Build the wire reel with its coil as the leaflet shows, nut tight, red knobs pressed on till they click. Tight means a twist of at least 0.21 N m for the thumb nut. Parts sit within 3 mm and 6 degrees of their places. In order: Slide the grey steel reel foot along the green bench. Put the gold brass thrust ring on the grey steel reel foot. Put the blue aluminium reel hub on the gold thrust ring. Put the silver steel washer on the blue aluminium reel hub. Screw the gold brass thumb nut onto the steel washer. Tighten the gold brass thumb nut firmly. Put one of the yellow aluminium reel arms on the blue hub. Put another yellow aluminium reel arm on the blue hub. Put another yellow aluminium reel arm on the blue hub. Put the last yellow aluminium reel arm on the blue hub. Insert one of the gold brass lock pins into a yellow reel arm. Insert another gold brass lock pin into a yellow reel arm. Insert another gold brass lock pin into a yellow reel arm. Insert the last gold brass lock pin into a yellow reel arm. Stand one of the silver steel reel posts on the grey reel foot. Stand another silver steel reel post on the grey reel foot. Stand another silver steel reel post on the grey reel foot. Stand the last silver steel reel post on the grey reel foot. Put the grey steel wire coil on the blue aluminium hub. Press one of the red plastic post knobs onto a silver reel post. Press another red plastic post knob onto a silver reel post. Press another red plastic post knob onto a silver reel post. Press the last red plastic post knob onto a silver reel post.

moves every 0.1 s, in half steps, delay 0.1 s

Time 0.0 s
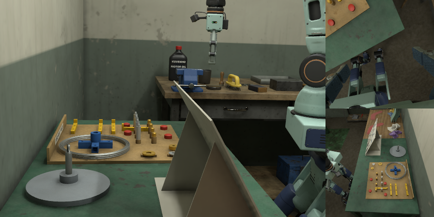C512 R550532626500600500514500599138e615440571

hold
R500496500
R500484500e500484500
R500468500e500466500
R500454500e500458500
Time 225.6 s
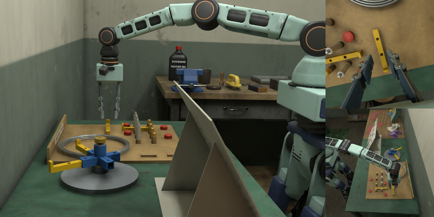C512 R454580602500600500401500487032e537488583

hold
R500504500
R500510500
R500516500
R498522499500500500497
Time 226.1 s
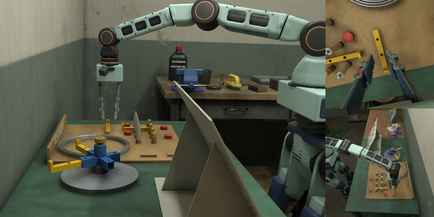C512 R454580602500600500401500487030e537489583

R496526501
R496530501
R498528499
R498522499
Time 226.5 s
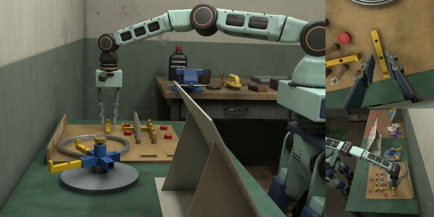C512 R453586602500600500401500487027e536494582

R498516499
R497512501
hold
R500502500
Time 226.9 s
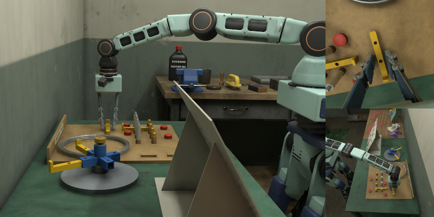C512 R453590602500600500401500487027e535497582

hold
R500500500500500500480
hold
R500500500
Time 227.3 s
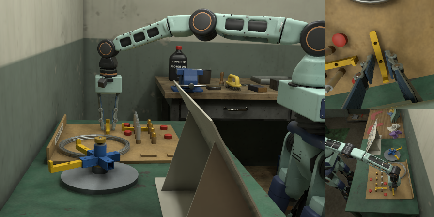C512 R453591602500600500401500487027e535497582

hold
hold
hold
hold
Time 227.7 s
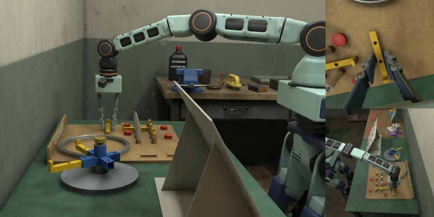C512 R453591602500600500401500487018e535497582

hold
hold
hold
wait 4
R501492498
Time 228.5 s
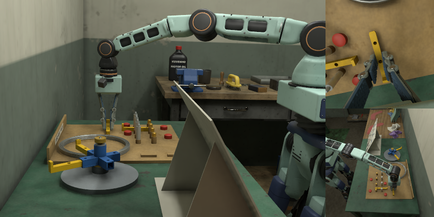C512 R453591602500600500401500487014e535497582

R503486499500502500500
R504476499
R505470498500502500500
R506460496500504500500
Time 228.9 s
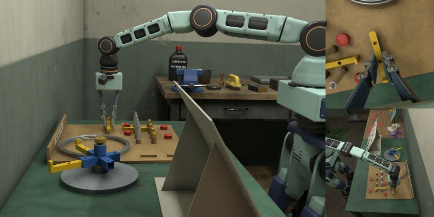C512 R453587602500600500401500488014e536494582

R508456494500504500500
R509450492500506500500
R511448487501508498500
R515456475499510497500
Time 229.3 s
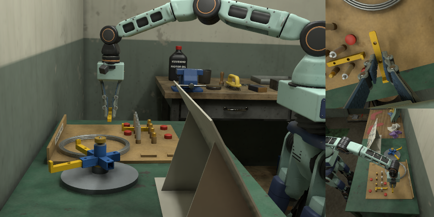C512 R455577600499600501400499492014e538484583

R517468462498514499500
R519482450500516500500
R523490440500518500500
R522494436501518498500
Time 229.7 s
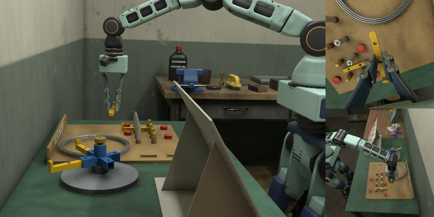C512 R459571591499600500400499503014e541472580

R521494438501518498500
R522494436498518499500
R524494436498520499500
R524494436500520500500
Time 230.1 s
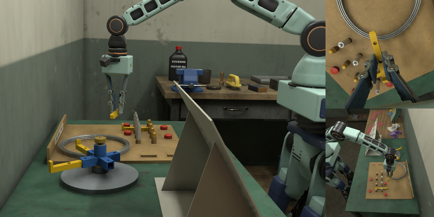C512 R464570577500600500401500517014e543463573

R522496436500518500500
R523496434498518499500
R522494436499520497500
R523494438501518498500
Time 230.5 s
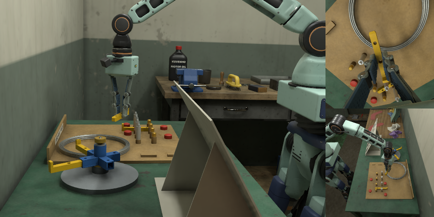C512 R469569563500600500405500531014e545456566

R524494436500518500500
R526494437500520500500
R523494438500520500500
R524500436498520499500
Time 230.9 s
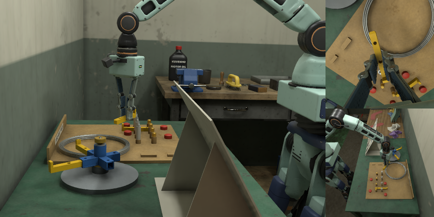C512 R474568549500600500410500545014e547451558

R523502438499518497500
R525506441501520498500
R525510441500522500500
R525510439500520500500
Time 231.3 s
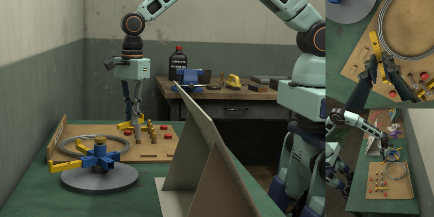C512 R479569536500600500418500558014e549448550

R523510438500520500500
R523512438500522500500
R525514441500522500500
R523516445500520500500
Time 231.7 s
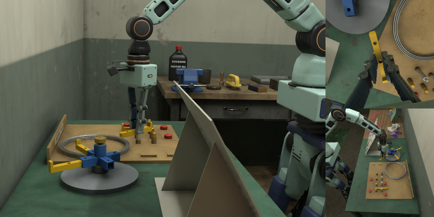C512 R484571524500600500427500569014e551447542

R520516448500518500500
R514520454500516500500
R508524465500512500500
R502524475498508499500
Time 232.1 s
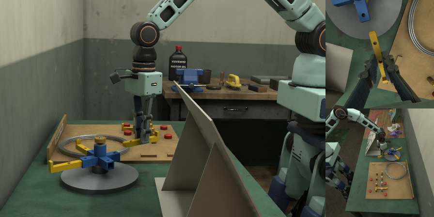C512 R488576512500600501439500579014e552448534

R498524482497506501500
R498520489499504502500
R498514493
R499506497500502500500
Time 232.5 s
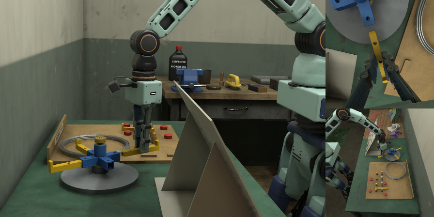C512 R488580508500600500442500581014e550451531

R500502500
hold
hold
R498500499500498500500
R496500501500496500500
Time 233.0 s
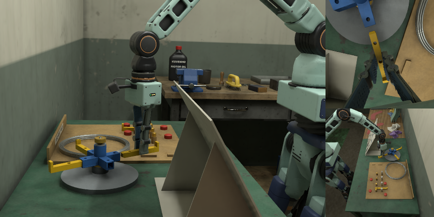C512 R488581508500600500442500582014e549452531

R492500499500494500500
R492500497
R493500496
R493500496
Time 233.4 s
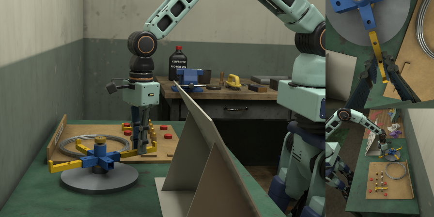C512 R486581508500600500440500580014e549453531

R493500496
R493498496
R493498496
R493500496
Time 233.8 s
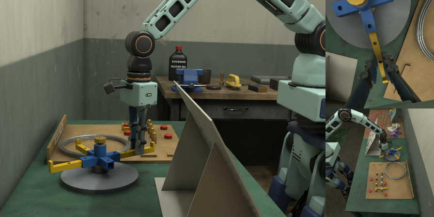C512 R485581507500600500440500580014e548454531

R494502494
R494500494
R492500493
R492500493
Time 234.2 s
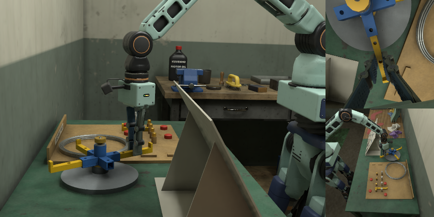C512 R483581506500600500440500580014e547455530

R492500493
R490500492
R490500492
R492500493
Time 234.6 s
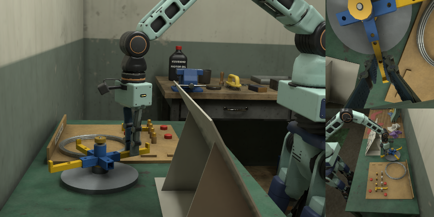C512 R481581504500600500440500580014e546457529

R492500493
R492500493
R490498492
R491498495
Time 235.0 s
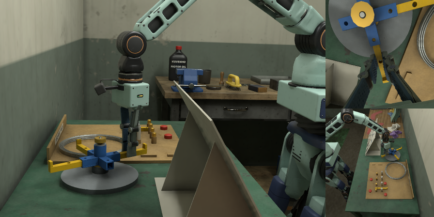C512 R480581503500600500440500580014e546459529

R495500496
R496500499
R496500499
hold
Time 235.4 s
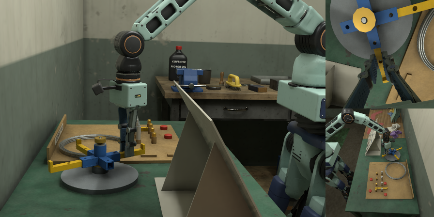C512 R478581502500600500440500580014e545460528

R498500499
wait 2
R497500497
hold
R494500498500496500500
R493500502500492500500
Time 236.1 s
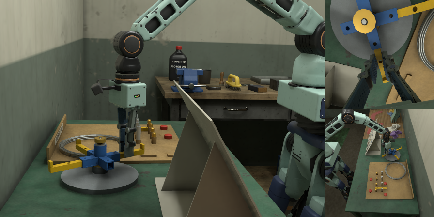C512 R478581502500600500440500580014e545460528

R490500503499488502500
R489500507499484502500
R487498508500478500500
R484498509500474500500
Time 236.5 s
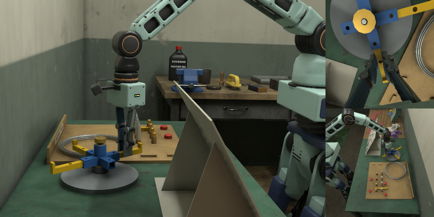C512 R477581503500600500432500573014e544461529

R482500511499470502500
R480500510499466502500
R478500509499466502500
R478500509499466502500
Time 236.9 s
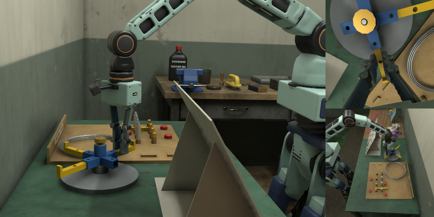C512 R474581506501600500419500558014e542463533

R477500507499466502500
R477500505499466502500
R478500503500466500500
R476498502500466500500
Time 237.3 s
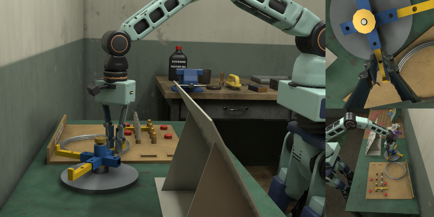C512 R469581508500600500406500533014e540466536

R477500500499466502500
R475500500499466502500
R475500498500466500500
R476500496500468500500
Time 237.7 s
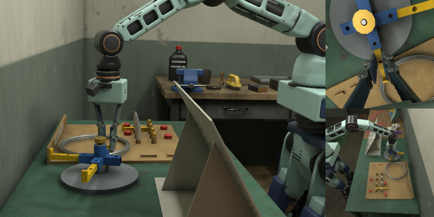C512 R464581509500600501400500508014e537471537

R476500496497466501500
R477500494497466501500
R475498492499466502500
R478498490499468502500
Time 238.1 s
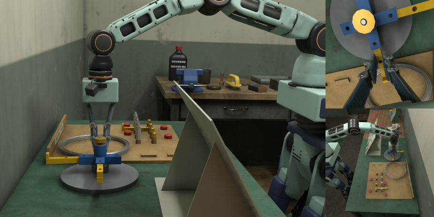C512 R459581509500600500401501483014e535477538

R478500490499468502500
R479500488500468500500
R479500488500470500500
R482500490499472502500
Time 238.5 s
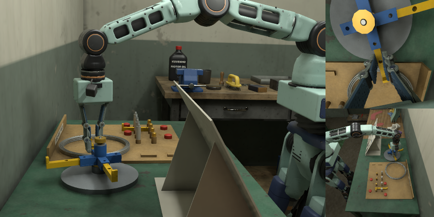C512 R454581508501600501409501459014e533485537

R485500488499476502500
R489500490498482499500
R492500493498488499500
R494500494499492502500
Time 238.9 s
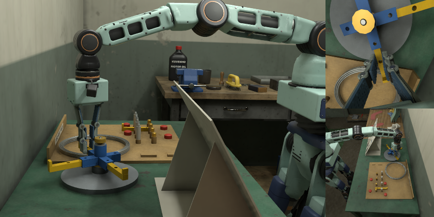C512 R452581506501600500417501444014e532492534

R498500495499496502500
R499500497
hold
hold
R501500498500500500514
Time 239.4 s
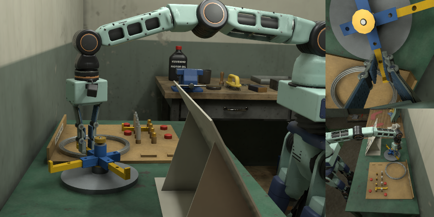C512 R451581506500600500419500442014e532493534

R501500498500500500504
hold
hold
hold
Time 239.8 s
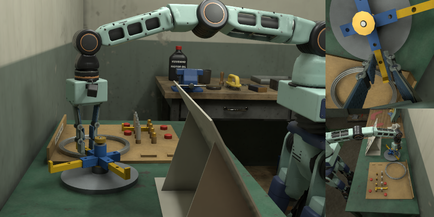C512 R451581505500600500419500441018e532493533

hold
R499500502500500500510
hold
hold
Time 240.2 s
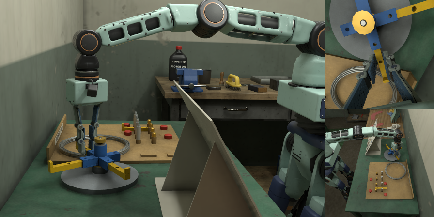C512 R451581506500600500419500442020e532493534

hold
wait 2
R502494501
R502484501
R502472501
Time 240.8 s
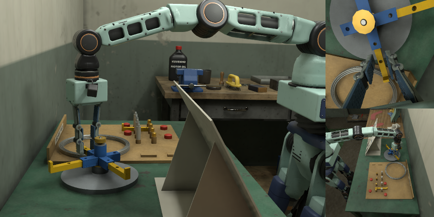C512 R451581506500600500419500442028e532492534

R501466503
R504462508
R506458515500498500500
R509464529501494498500
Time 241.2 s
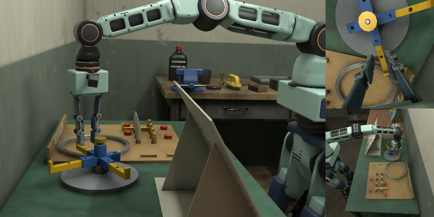C512 R451574507500600500419500442028e533487535

R511474542501490498500
R515484554500486500500
R516488563500484500500
R516490563498484499500
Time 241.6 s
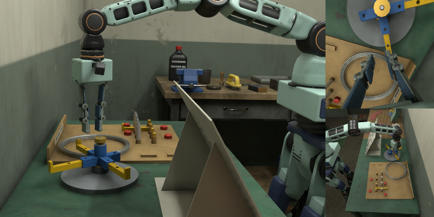C512 R454568515500600501423500436028e535476542

R516492563498484499500
R516492565501484498500
R515492567501484498500
R516494565500484500500
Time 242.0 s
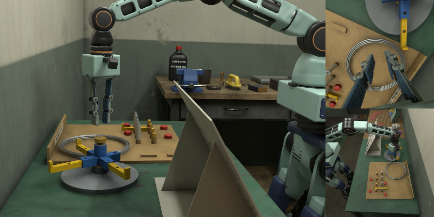C512 R458566529500600500432500427028e538468553

R518494565500484500503
R518492565501482498503
R516494563501482498496
R514496564500482500500
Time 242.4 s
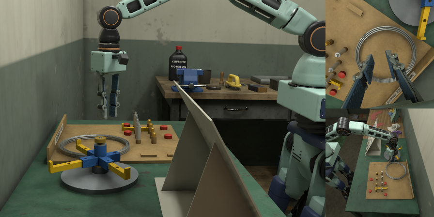C512 R461564544500600500442500419031e541462562

R513498566500480500500
R513500566500478500500
R511504565500478500500
R511504567500478500500
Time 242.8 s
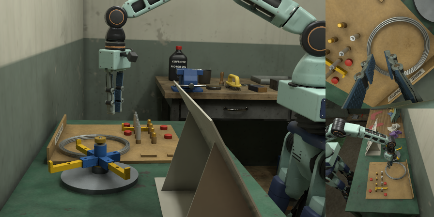C512 R464564558500600500455500411026e544459571

R510504565501476498500
R510504565501476498500
R511506567500476500500
R513506568500476500500
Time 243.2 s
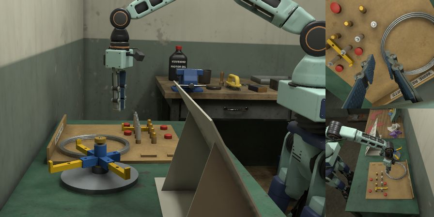C512 R466565570500600500470500405026e546460579

R511504565500476500500
R510506565500476500500
R510510563500476500500e518524559
R510514556500478500500e522546584
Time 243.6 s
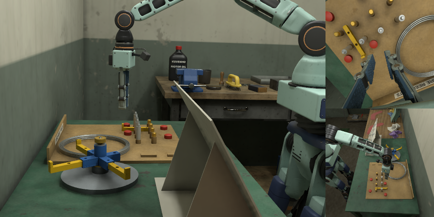C512 R469566587500600500490500401026e549461587

R508514551500482500500e524564591
R505516542500484500500e523576582
R502518532500486500500e518580565
R500516523502490501500e515576549
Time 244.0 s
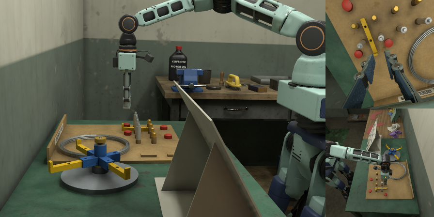C512 R471569598500600500505500400026e554474606

R500512517502494501500e511562536
R501506509
hold
hold
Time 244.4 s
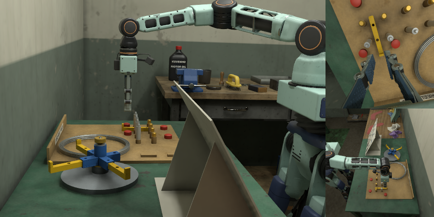C512 R471571602500600500510500401026e556486613

hold
R501504498
R501510498
R499518497
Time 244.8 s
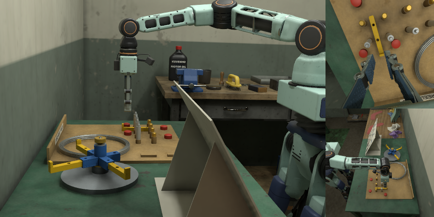C512 R471572602500600501510501401026e556486613

R499522497500498500500
R498526499
R498530499500500500503e499524502
R499536497
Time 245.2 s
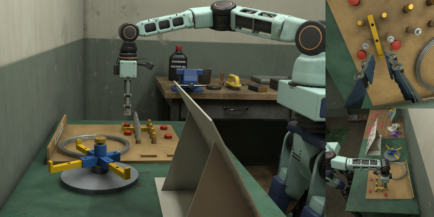C512 R471576601500600501511501401026e556488613

R500540500
R500538500499500502495
R500534500
R500528500
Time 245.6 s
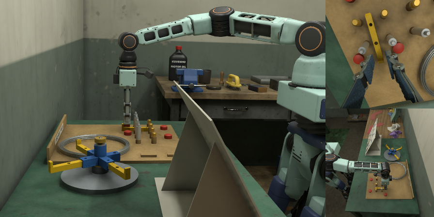C512 R471585601500600500511500401029e555494613

R500524500
R500518500
R500512500
hold
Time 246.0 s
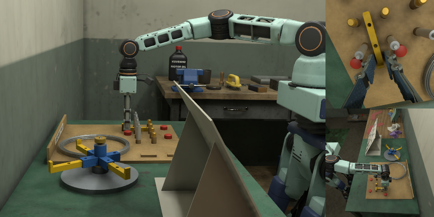C512 R471590601500600500511500401024e554496613

hold
R500500500500500500483
hold
hold
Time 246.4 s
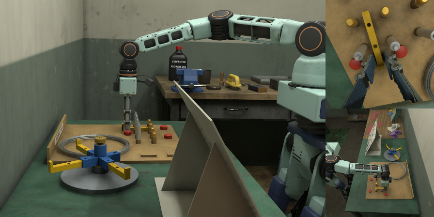C512 R471591601499600500511500401022e554496613

hold
hold
hold
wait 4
R500492500
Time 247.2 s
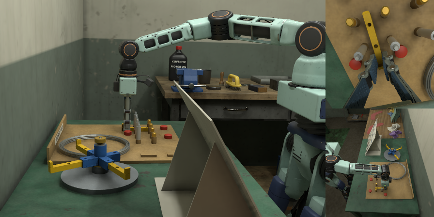C512 R471591601500600500511500401013e554496613

R500484500
R499476502
R500470500
R500462500e504484501
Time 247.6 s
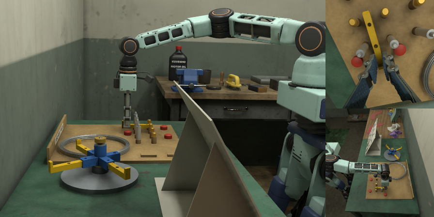C512 R471587601499600500511500401013e555495613

R500456500
R501448498499502497500
R501442492499508497500e503474497
R503444486500516500500
